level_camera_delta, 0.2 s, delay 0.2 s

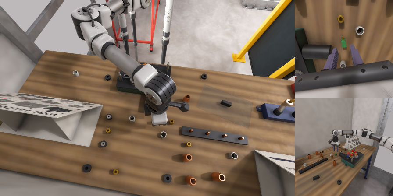R 35 533 177, 1 100 -1, 11 -1 -99, 34. Base. Camera 609, 0 90 44, 100 0 0

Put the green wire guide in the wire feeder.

R501540500500508500500 B500500500
